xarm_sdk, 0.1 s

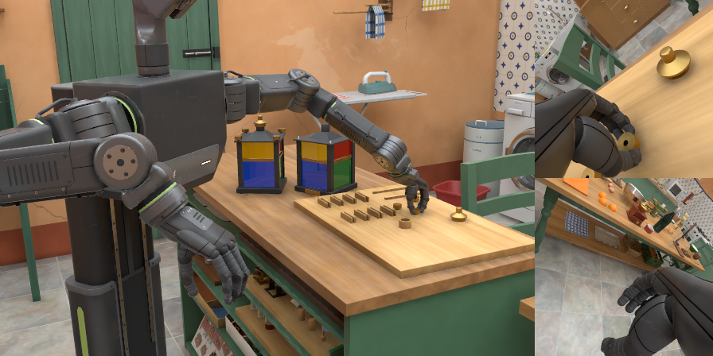R 416 -342 226, 0 0 -100, 94 34 0, 40, tips 13 13 104, 18 66 105, 3 66 106, -10 66 102, -23 68 92. L 397 645 35, 0 0 -100, -41 -91 0, 16, tips 13 -24 104, 20 -52 105, 5 -55 105, -8 -34 51, -18 -34 46. Base. Camera 848 -928 572, -49 83 -26, 87 50 -3
right.set_servo_cartesian([416.3, -342.4, 226.5, -179.9, 0.1, 110.1])
right.set_gripper_position(424)
right.move_thumb(12.6, 13.0, 104.2)
right.move_index(17.6, 65.7, 105.4)
right.move_middle(3.4, 66.0, 105.8)
right.move_ring(-10.4, 66.1, 102.3)
right.move_little(-23.2, 67.8, 91.9)
left.set_servo_cartesian([397.4, 645.0, 35.4, -179.8, 0.0, -24.1])
left.set_gripper_position(174)
left.move_thumb(13.0, -24.5, 104.0)
left.move_index(19.5, -52.3, 104.9)
left.move_middle(4.5, -54.7, 105.0)
left.move_ring(-8.2, -33.7, 50.8)
left.move_little(-17.6, -33.8, 45.5)
base.move(0.0, 0.0, 0.0)

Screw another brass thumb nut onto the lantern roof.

right.set_servo_cartesian([416.3, -342.3, 226.5, -180.0, 0.1, 110.1])
right.set_gripper_position(426)
right.move_thumb(12.7, 13.0, 104.1)
right.move_index(17.6, 65.9, 105.3)
right.move_middle(3.4, 65.9, 105.8)
right.move_ring(-10.5, 66.8, 102.2)
right.move_little(-23.0, 67.5, 91.9)
left.set_servo_cartesian([397.4, 645.1, 37.1, -179.8, 0.1, -24.1])
left.set_gripper_position(18)
left.move_thumb(13.9, -38.4, 100.4)
left.move_index(18.6, -46.3, 102.9)
left.move_middle(4.5, -47.1, 102.0)
left.move_ring(-8.2, -33.7, 49.6)
left.move_little(-17.8, -34.5, 43.9)
base.move(-0.1, 0.0, 0.0)
